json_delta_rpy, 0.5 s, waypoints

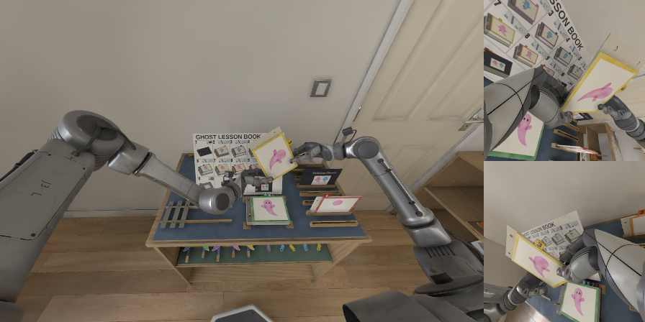R 558 -305 1053, -10 93 -36, 96 -1 -28, 0, tips 17 41 134, 25 57 136, 7 57 135, -11 55 131. L 537 -205 1002, -4 -100 -8, -93 1 36, 26, tips 15 -31 134, 26 -73 135, 7 -72 135, -11 -43 70. Base. Head -12 41. Camera 138 -20 1464, 73 -15 -67, -20 -98 0

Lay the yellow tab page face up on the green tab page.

{"right": {"position": {"x": -0.1, "y": 0.3, "z": 0.3}, "rotation": {"roll": 0.1, "pitch": 0.0, "yaw": 0.0}, "thumb": {"thumb_x": -2.0, "thumb_y": 23.1, "thumb_z": -9.2}, "index": {"index_x": -3.2, "index_y": -14.6, "index_z": -6.3}, "middle": {"middle_x": -0.3, "middle_y": -3.1, "middle_z": -1.3}, "ring": {"ring_x": 0.1, "ring_y": -3.2, "ring_z": -1.3}}, "left": {"position": {"x": -0.5, "y": -14.6, "z": -1.3}, "rotation": {"roll": 0.1, "pitch": 0.1, "yaw": 0.5}, "grip": 0.17, "thumb": {"thumb_x": 0.1, "thumb_y": -5.7, "thumb_z": -0.7}, "index": {"index_x": -1.1, "index_y": 5.4, "index_z": -1.0}, "middle": {"middle_x": 0.0, "middle_y": 3.7, "middle_z": -0.9}, "ring": {"ring_x": 0.0, "ring_y": 0.0, "ring_z": -1.1}}}
